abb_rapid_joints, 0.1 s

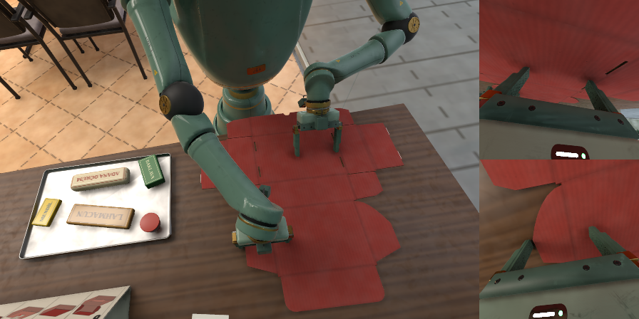R joints 62 3 -40 34 67 -97 61, 604 -146 816, 2 7 -100, 22 97 7, 110. L joints 42 38 -84 119 31 -88 100, 401 106 818, 58 -13 -80, 22 98 0, 110. Torso joints 358. Base. Camera 729 -217 1482, -49 12 -86, 31 95 -5
T_ROB_R: MoveAbsJ [61.9,2.6,-40.2,34.0,66.9,-97.4,60.9], vmax, fine, tool0;
T_ROB_R: g_MoveTo 110.0;
T_ROB_L: MoveAbsJ [42.4,38.2,-84.1,119.1,30.7,-87.6,100.0], vmax, fine, tool0;
T_ROB_L: g_MoveTo 109.9;
Set_torso [357.9];
Set_base [0.0,0.0,0.0];

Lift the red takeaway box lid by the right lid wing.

T_ROB_R: MoveAbsJ [62.9,1.6,-40.3,31.2,66.5,-95.8,59.4], vmax, fine, tool0;
T_ROB_L: MoveAbsJ [42.5,37.7,-84.7,117.0,30.7,-85.8,99.2], vmax, fine, tool0;
T_ROB_L: g_MoveTo 110.0;
